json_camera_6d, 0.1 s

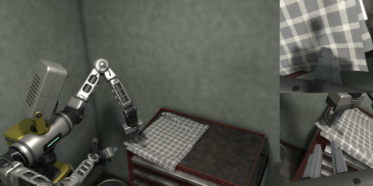R -136 301 1613, 44 -9 89, 77 -47 -43, 17. L -21 268 1787, 17 81 56, -92 33 -20, 0. Camera 2138, -5 -86 -51
{"right": {"position": [-0.136, 0.301, 1.613], "rotation": [-0.462, -0.876, 0.139, 0.768, -0.473, -0.432], "gripper": 0.017}, "left": {"position": [-0.021, 0.268, 1.787], "rotation": [0.351, 0.484, -0.802, -0.922, 0.330, -0.204], "gripper": 0.000}}

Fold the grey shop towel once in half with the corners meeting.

{"right": {"position": [-0.137, 0.301, 1.614], "rotation": [-0.463, -0.875, 0.140, 0.766, -0.475, -0.433], "gripper": 0.017}, "left": {"position": [-0.005, 0.230, 1.790], "rotation": [0.350, 0.484, -0.802, -0.922, 0.330, -0.204], "gripper": 0.000}}
